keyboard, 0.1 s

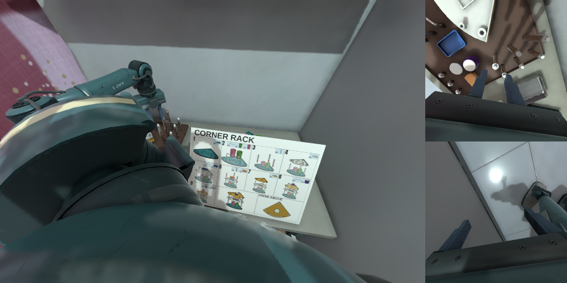R 236 939 -375, 3 100 -1, -94 3 34, 110. L -259 402 542, 0 100 0, 79 0 61, 36. Base. Head 52 46. Camera 1382, 0 72 70, 100 0 0

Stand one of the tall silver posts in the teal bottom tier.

L> a2 f12
